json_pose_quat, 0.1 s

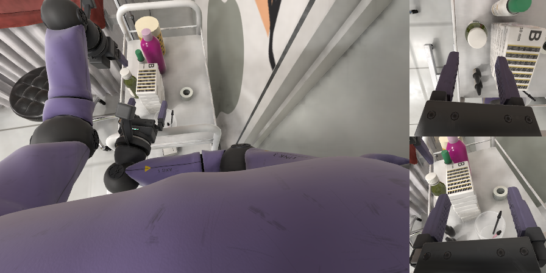R 337 88 918, 95 -26 -18, -26 -96 0, 68. L 501 175 900, 34 -5 -94, -15 -99 0, 43. Camera 94 -8 1289, 35 -6 -93, -17 -99 0
{"right": {"position": [0.337, 0.088, 0.918], "rotation": [0.085, 0.760, -0.102, 0.636], "gripper": 0.068}, "left": {"position": [0.501, 0.175, 0.900], "rotation": [0.014, 0.982, -0.075, 0.172], "gripper": 0.043}}

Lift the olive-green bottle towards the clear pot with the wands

{"right": {"position": [0.336, 0.088, 0.905]}, "left": {"position": [0.501, 0.175, 0.887]}}
